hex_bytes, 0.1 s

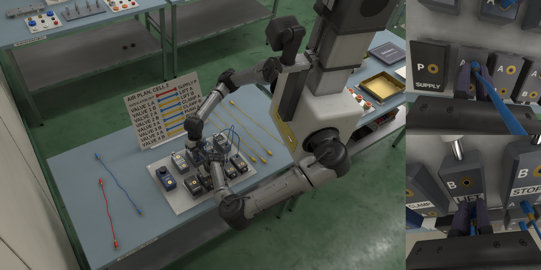R 31 1354 1047, 12 96 -23, 85 2 53, 14. L 77 1355 927, -16 95 26, 85 0 53, 14. Base. Camera 1422, 3 76 65, 100 -4 0

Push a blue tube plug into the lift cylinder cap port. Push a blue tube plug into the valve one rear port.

800800800800800800F4280D8018047F878C7FDF41800800800
